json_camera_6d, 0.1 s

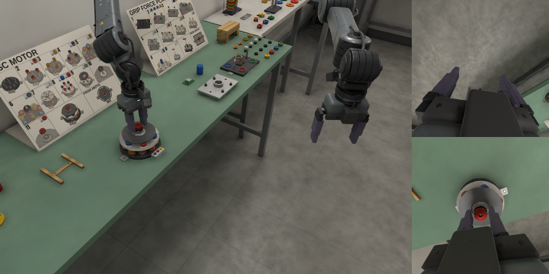R -224 -43 1104, -3 76 65, 70 -45 56, 38. L 338 -1 889, -3 76 65, -100 -2 -2, 94. Base. Camera 788, 3 -76 -65
{"right": {"position": [-0.224, -0.043, 1.104], "rotation": [-0.718, -0.470, 0.514, 0.696, -0.451, 0.559], "gripper": 0.038}, "left": {"position": [0.338, -0.001, 0.889], "rotation": [0.000, 0.652, -0.758, -1.000, -0.021, -0.017], "gripper": 0.094}, "base": [0.000, 0.000, 0.000]}

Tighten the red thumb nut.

{"right": {"position": [-0.223, -0.042, 1.103], "rotation": [-0.716, -0.471, 0.515, 0.697, -0.450, 0.558], "gripper": 0.038}, "left": {"position": [0.338, -0.001, 0.889], "rotation": [0.000, 0.652, -0.758, -1.000, -0.021, -0.017], "gripper": 0.094}, "base": [0.000, 0.000, 0.000]}
